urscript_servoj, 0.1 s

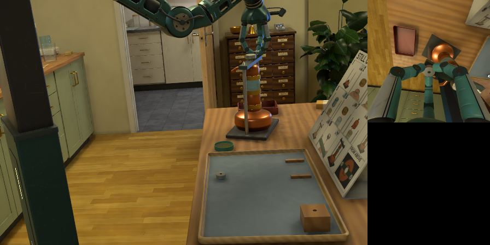R joints 10 47 73 27 -89 143, 650 -54 260, 0 0 -100, -83 -55 -1, 20, tips 0 -17 152, 16 9 151, -16 9 152. Torso joints 843. Base. Camera -284 -1184 484, 46 83 -30, 86 -50 -9
servoj([0.1825, 0.8218, 1.2715, 0.4659, -1.5474, 2.4962])
rq_move(221)
set_thumb([0.000, -0.017, 0.152])
set_index([0.016, 0.009, 0.151])
set_middle([-0.016, 0.009, 0.152])
set_torso([0.843])
set_base([0.000, 0.000, 0.0000])

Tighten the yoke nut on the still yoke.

servoj([0.1478, 0.7832, 1.3533, 0.2783, -1.4850, 2.7748])
rq_move(246)
set_thumb([0.000, -0.004, 0.146])
set_index([0.001, 0.001, 0.143])
set_middle([0.000, 0.000, 0.143])
set_base([0.000, 0.000, -0.0004])
